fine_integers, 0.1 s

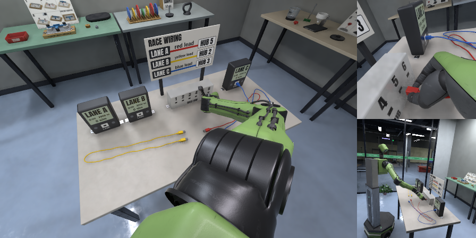R 354 -708 56, 64 -33 -69, -48 -87 -3, 3, tips 17 34 124, 16 58 125, 7 45 62, -10 43 56. Base. Head -54 52. Camera 94 -62 697, 36 -50 -78, -81 -58 0
35381,-70848,5557,26510,-7019,11392,299,1750,3355,12392,1602,5835,12514,652,4473,6236,-1024,4296,5577,0,0,0,-9479,9012

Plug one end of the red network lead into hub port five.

35625,-71071,5524,26476,-6945,11255,15,1890,4528,12008,1806,4693,12104,648,4474,6265,-1020,4223,5639,-1,0,-1,-9477,9011
